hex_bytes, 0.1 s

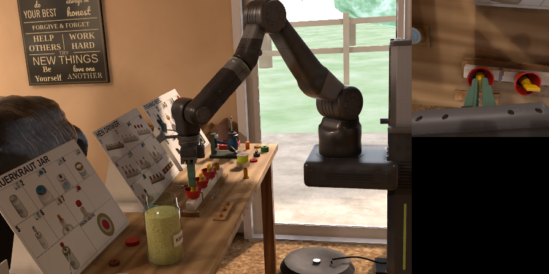R -77 511 1576, 0 100 0, 7 0 100, 6. Base. Camera 1409, -2 23 97, 100 7 0

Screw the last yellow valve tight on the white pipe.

8008008008007FEAACFFF800800800
